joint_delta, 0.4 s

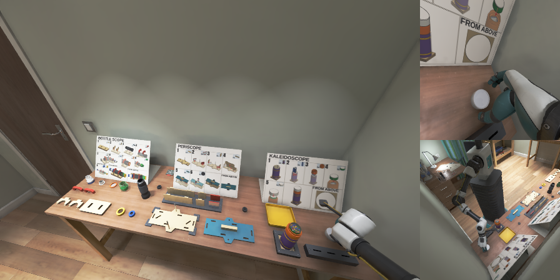R joints -23 60 83 21 -52 82, 298 -663 865, -1 0 -100, 41 -91 -1, 73, tips 15 3 124, 24 90 125, 7 90 126, -10 40 66, -22 39 60. Torso joints 448. Base. Camera 77 -23 1573, 83 -15 -54, -18 -98 0

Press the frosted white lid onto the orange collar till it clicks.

R520478473486517481501t500499500i500501500m500500500r500500500l500500499 B500500500
